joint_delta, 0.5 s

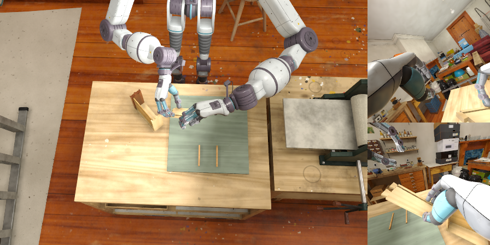R joints 25 26 -41 127 -11 -75 92, 611 -15 207, 47 48 -74, 84 -51 19, 38, tips 20 27 153, 30 83 154, 6 88 155. L joints 54 45 -44 102 104 -30 -42, 729 62 371, 37 -61 -70, -32 62 -71, 37, tips 21 -29 153, 30 -87 155, 6 -87 154. Torso joints 560. Base. Camera 1197 115 1636, -34 -5 -94, -11 99 -2

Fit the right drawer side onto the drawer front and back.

R357538611545402668681485t503522495i500489497m500491497 L395466571554538502236499t500500500i500500500m500500500 B500500500
